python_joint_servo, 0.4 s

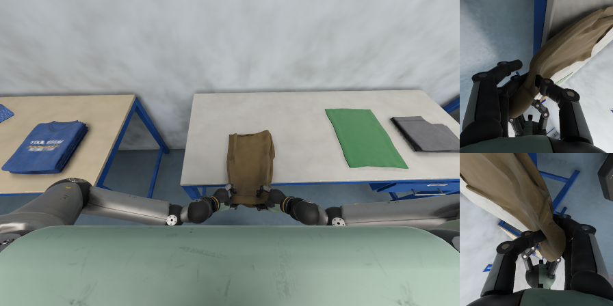R joints 49 66 -122 129 22 -28 -99, 331 -125 881, 47 54 -69, -82 -1 -57, 0, tips 0 7 133, 23 25 147, 0 20 149, -23 25 146. L joints 40 41 -112 122 26 -46 -100, 340 -22 869, 48 -54 -69, 82 1 57, 0, tips 0 2 140, 23 -31 147, 0 -15 147, -23 -25 147. Torso joints 852. Base. Head 0 58. Camera 122 -1 1564, 53 0 -85, 0 -100 0
right.servo_j([0.854, 1.146, -2.133, 2.257, 0.391, -0.482, -1.730])
right.gripper.move(0.000)
right.move_thumb(0.000, 0.007, 0.133)
right.move_index(0.023, 0.025, 0.147)
right.move_middle(0.000, 0.020, 0.149)
right.move_ring(-0.023, 0.025, 0.146)
left.servo_j([0.692, 0.709, -1.952, 2.130, 0.447, -0.808, -1.743])
left.gripper.move(0.000)
left.move_thumb(0.000, 0.002, 0.140)
left.move_index(0.023, -0.031, 0.147)
left.move_middle(0.000, -0.015, 0.147)
left.move_ring(-0.023, -0.025, 0.147)
torso.move(0.852)
base.move(0.000, 0.000, 0.000)
head.move(0.001, 1.012)

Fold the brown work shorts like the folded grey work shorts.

right.servo_j([0.864, 1.156, -2.131, 2.264, 0.368, -0.482, -1.713])
right.move_thumb(0.000, 0.014, 0.125)
right.move_index(0.023, 0.025, 0.146)
right.move_middle(0.000, 0.004, 0.145)
right.move_ring(-0.023, 0.025, 0.147)
left.servo_j([0.695, 0.711, -1.949, 2.135, 0.432, -0.812, -1.731])
left.move_thumb(0.000, -0.009, 0.133)
left.move_middle(0.000, -0.001, 0.142)
